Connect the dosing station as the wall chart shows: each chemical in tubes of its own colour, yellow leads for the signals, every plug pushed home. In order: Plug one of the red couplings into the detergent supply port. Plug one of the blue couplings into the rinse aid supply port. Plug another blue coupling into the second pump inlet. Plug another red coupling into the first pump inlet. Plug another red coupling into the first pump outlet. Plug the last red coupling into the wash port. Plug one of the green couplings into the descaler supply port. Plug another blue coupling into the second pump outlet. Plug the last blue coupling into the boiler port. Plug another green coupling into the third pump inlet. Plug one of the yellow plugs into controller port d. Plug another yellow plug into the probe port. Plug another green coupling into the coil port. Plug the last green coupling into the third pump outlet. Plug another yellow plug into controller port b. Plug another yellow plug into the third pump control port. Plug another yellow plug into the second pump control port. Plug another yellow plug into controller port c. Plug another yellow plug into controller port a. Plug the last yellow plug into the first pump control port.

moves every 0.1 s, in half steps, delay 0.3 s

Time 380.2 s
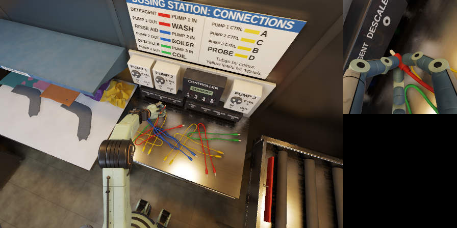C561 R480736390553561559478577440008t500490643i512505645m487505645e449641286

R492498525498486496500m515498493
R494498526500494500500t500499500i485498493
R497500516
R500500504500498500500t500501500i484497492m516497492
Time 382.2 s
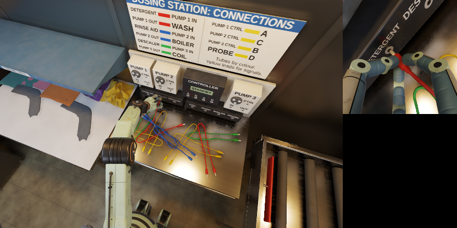C561 R474735402543566562495570429008t500490644i512505645m487505645e450647290

R498498502t500503498i489496494m510496495
R498498504t500504498i488495494m512495494
R500500504t500505498i487494493
R501500506t500504498i486495492m515495492
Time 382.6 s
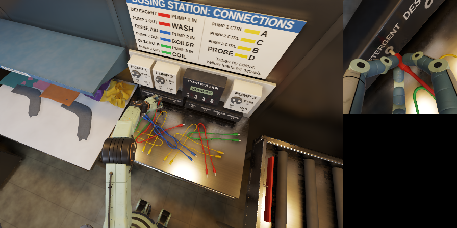C561 R474735403543566562495570429009t500489644i512506645m487505645e450647290

R501500506
R501502506t500502499i486496493m514496493
R501502506i487497494m513497494
R501500506t500501500
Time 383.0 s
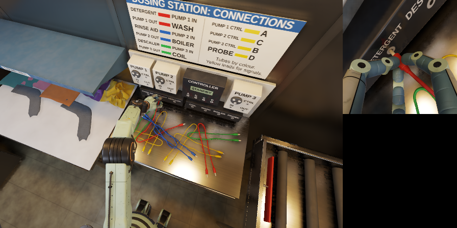C561 R474735404543566562495570429007t500491643i512504645m487504645e449648291

hold
Ri488496494m513498494
Rt500499500i489497495m512498495
Ri490498495m511499495
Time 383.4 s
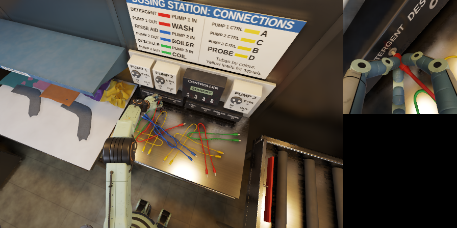C561 R474735405543566562495570429007t500492643i512505645m487504645e449649291

Rt500498501i490498496
R503502506i489498495
R505502508t500502499i489495494m511496494
R505500508
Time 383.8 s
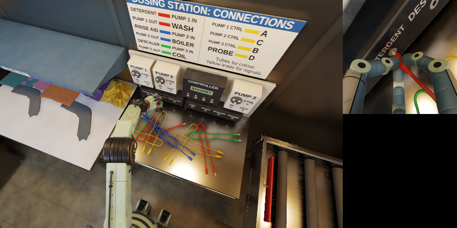C561 R474735405543566562495570429008t500491643i512505645m487505645e449649291

R505500510
R505500510i488495494m512496494
R505500510t500502499i487495493m513496494
R505502510t500502499m512496494
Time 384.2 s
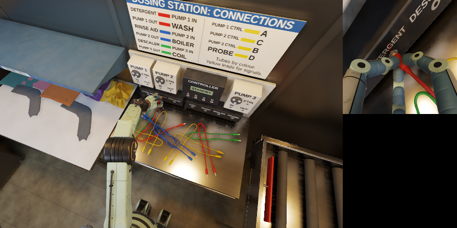C561 R474735406543566562495570429008t500491643i512505645m487505645e450650292

hold
Ri488496494
hold
hold
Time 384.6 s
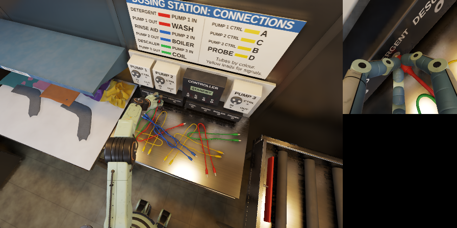C561 R475735407543566562495570429004t500493642i511504644m488504644e450651293

R504506498506498497500t500499500i490497495m510497495
R501510492514496495500t500494503i496501499m504501499
R501510490521494494500t500488505i504506502m497506502
R501510490523492492500t500488505i507508503m494507503
R501512492525492490500t500491502i508509503m493508503
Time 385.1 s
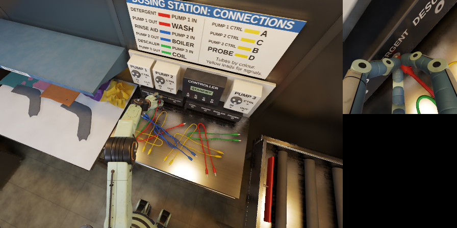C561 R475735407543563564496573431004t500493642i511502644m488503644e450650292

R500510498527492490500i505506502m496508502
R500506502525492492500i502502501m499503501
R500504502523492494500m500501500
R500502502516494495500i499499499
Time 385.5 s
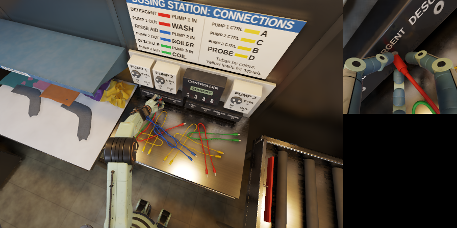C561 R475737405543548577505583445024t500480646i518510646m482509647e450649292

R500502500510496497500m501499499
R500500500506498499500i499499500
hold
hold
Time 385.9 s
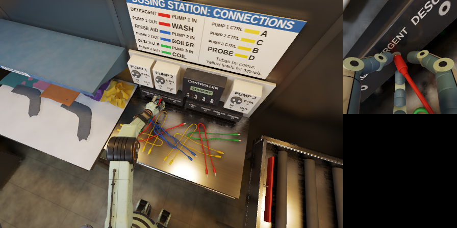C561 R475737406541535585511590458026t500479646i518511647m482511647e451652293

R498500496
R497500492
R495498492
hold
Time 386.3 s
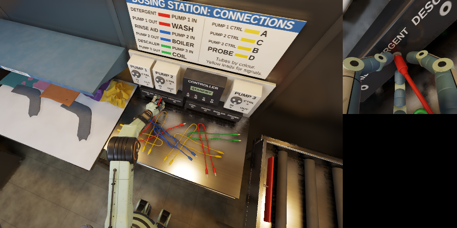C561 R475737406540533585511591460025t500479646i518510647m482511646e451652293

R498500498
hold
hold
Rt500504500i495497499m503498500
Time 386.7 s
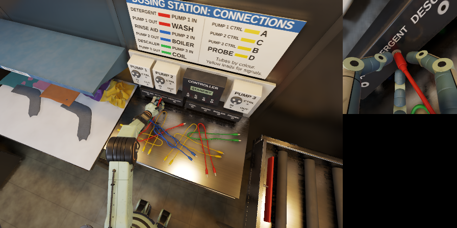C561 R474737404540533585511591460025t500479646i518510647m482511646e451651293

hold
Rt500504501i495497500m503498501
Rt500504500i496498500m504498500
Rt500505500i501500500m504497500
Rt500505500m505497500
Rt500505500m500499500
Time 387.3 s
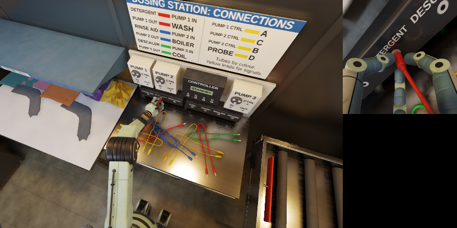C561 R474737404540533585511591460018t500483646i514508647m485509647e451651293

Rt500505497i489494495m508495495
Rt500517489i475486484m523487483
Rt500526481i465480471m534480470
Rt500522485i470484477m530484476
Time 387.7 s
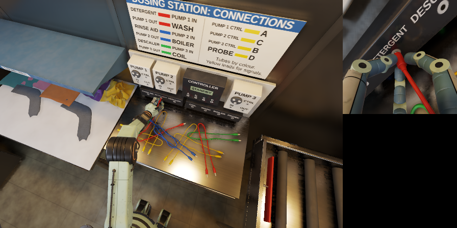C561 R474737404540533585511591460013t500487647i515508647m487507648e451651293

Rt500520487i471485479m529485478
Rt500523485i468484475m532484474
Rt500525482i465482470m534482469
Rt500526481i464481468m536482467
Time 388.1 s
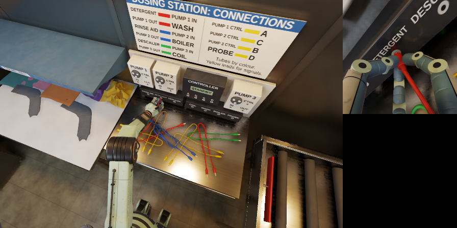C561 R474737405540533585511591460008t500490645i512506646m489505646e451651293

hold
R500500500
R502500502
R502500504t500523484i465482471m534483471
R503502506t500518489i471486479m528486479
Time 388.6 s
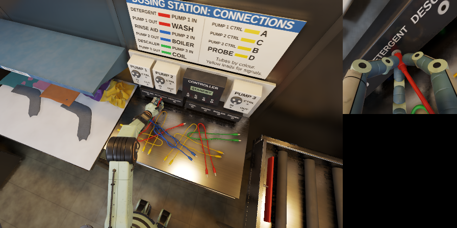C561 R474737405540533585511591460008t500490644i512506646m489505645e451651293

R503502510t500520488i469484476m530485476
Rt500522485i466482472m533483472
R503502512t500525482i463481467m536481467
R505502512t500525483
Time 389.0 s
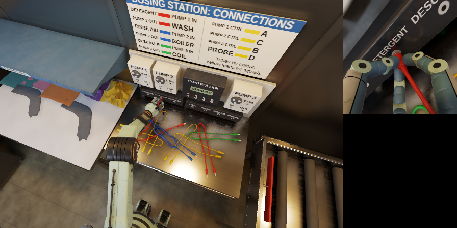C561 R475737405540533585511591460008t500491644i512506646m489506646e451652293

hold
Rt500524484
hold
hold
R505502514
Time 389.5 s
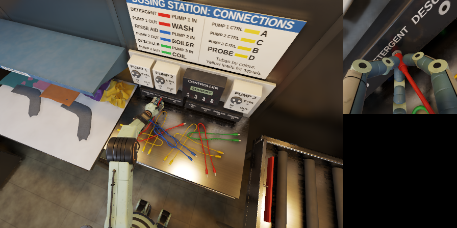C561 R475737405540533585511591460007t500491644i512507646m489506645e451652293

R507502517
R506502519
R508502519
R508502519t500525482i464479468m535481468
R507504517
hold
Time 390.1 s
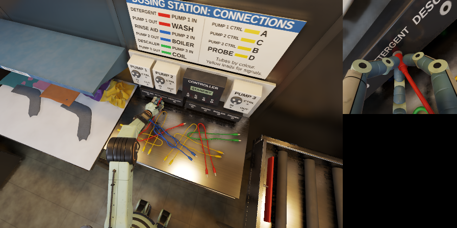C561 R475736406540533585511591459007t500491644i512507645m489506645e451652293

hold
hold
hold
hold
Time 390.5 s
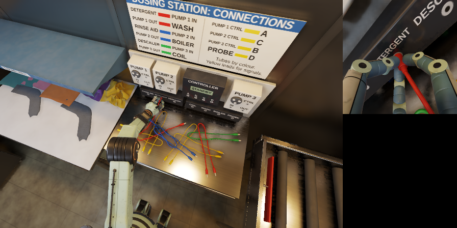C561 R475736406540533585511591459007t500491644i512506645m489505645e451653294

R503504510
R503504508t500520487i469483475m530484476
R502502504t500515491i475486482m524487483
R500502500t500509496i482490490m517491490
R500502500t500507497i485493493m513494493
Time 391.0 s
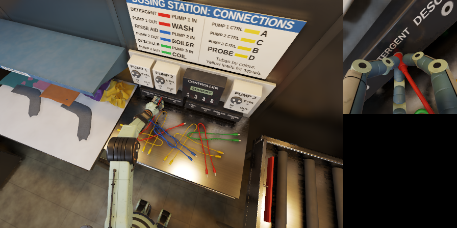C561 R475736406540533585511591460007t500491644i512506646m489505645e451653294

R500502500t500506497i488495494m511496494
R500502498t500505498i490496495m509497496
Rt500504498i491497496m508498496
R500502498t500503498i492498496m507499497
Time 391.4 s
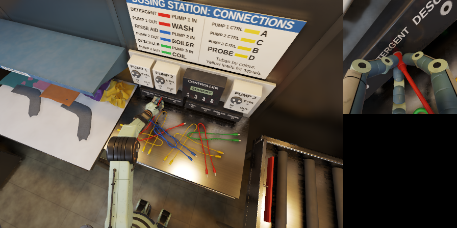C561 R475737406540533585511591460009t500489645i513506646m488505646e451652293

Rt500503498i493498497m506499497
Rt500503499i494499498m505499498
R498500498t500503499
Rt500502499i496499498m504500498
Rt500501499i498499499m501500499
Rt500499500i501500500m499501500
Rt500497500i502502500m497502500
Rt500495500i504503500m496503500
Rt500493500i505504499m495504500
Ri504503500
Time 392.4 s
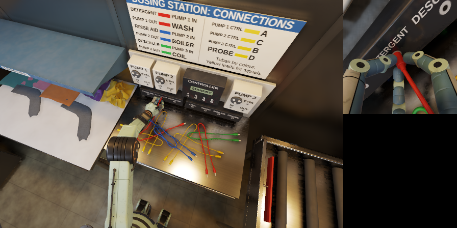C561 R475737406540533585511591460014t500486646i515506647m486506646e451652293

Ri502502500
R500498500m499502500
R498494498i500501500
R496488496500498500500
